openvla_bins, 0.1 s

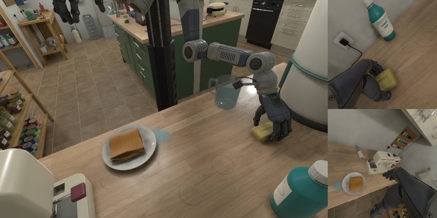R -201 -260 429, 10 75 65, -33 64 -69, 96, tips 15 -12 123, 21 106 124, 4 106 125, -13 107 122, -28 104 102. L 358 77 569, 10 76 64, -30 -59 75, 59, tips 15 -9 125, 21 -83 125, 4 -83 125, -12 -84 122, -27 -81 110. Camera 487, -10 -75 -65

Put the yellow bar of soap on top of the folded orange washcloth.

128 128 128 128 128 128 255 128 128 128 128 128 128 128 128 128 128 128 128 128 128 128 128 128 128 128 128 128 99 128 126 128 128 126 128 128 126 128 128 126 128 128 126 128
